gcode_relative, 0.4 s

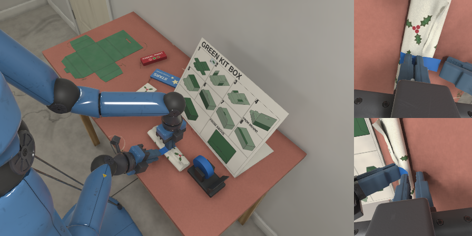R 396 -42 26, 80 2 -59, -59 -1 -80, 13. L 462 -41 30, -9 0 -100, -100 -2 9, 6. Camera 164 -470 919, 36 46 -81, 79 -61 0

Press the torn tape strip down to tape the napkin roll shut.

T1 G91 G1 X-1.3 Y0.0 Z0.2 A0.0 B0.3 C0.0 S12.6
T2 G91 G1 X0.4 Y0.3 Z-0.1 A0.0 B0.0 C0.0 S8.0
